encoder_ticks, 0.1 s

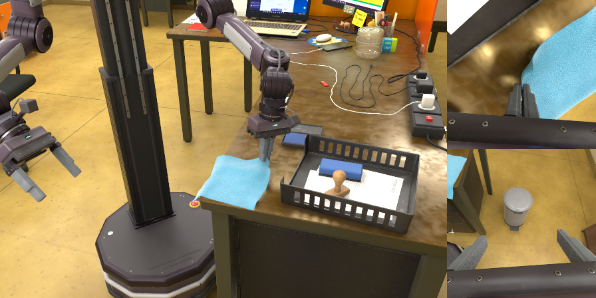R joints -9 4 34 90 -69 -36 -20, 449 -293 911, 56 41 -72, 74 -64 21, 110. L joints 2 4 7 72 -38 -71 29, 430 227 793, 0 -13 -99, 0 -99 13, 2. Torso joints 916. Camera 1209 -262 1403, -76 36 -54, 45 89 -4
1942,2098,2439,3077,1264,1640,1825,110,2070,2098,2130,2862,1615,1239,2378,2,916

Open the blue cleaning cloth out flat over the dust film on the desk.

1942,2098,2439,3077,1263,1641,1825,110,2069,2100,2145,2860,1606,1244,2372,0,916
